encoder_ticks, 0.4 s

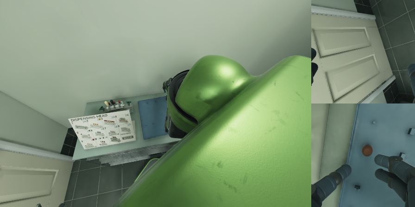R joints 57 15 85 24 -63 138, 412 -668 117, 3 -10 -99, -93 35 -6, 33, tips 0 -26 146, 12 25 147, -12 24 147. L joints 36 -13 114 2 -96 -20, 427 421 110, 68 18 -71, -68 -18 -71, 126, tips 0 75 145, 12 -74 147, -12 -74 147. Torso joints 744. Base. Head -52 55. Camera 77 -58 919, 35 -45 -82, -79 -61 0
2699,2215,3020,2321,1334,3621,33,0,-26,146,12,25,147,-12,24,147,2454,1902,3339,2070,958,1816,126,0,75,145,12,-74,147,-12,-74,147,744,0,0,2048,1456,2673

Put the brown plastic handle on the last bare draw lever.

2712,2280,2869,2322,1334,3616,33,0,-26,146,12,24,147,-12,24,147,2454,1902,3339,2069,958,1816,126,0,75,145,12,-74,147,-12,-74,147,744,0,0,2048,1457,2673
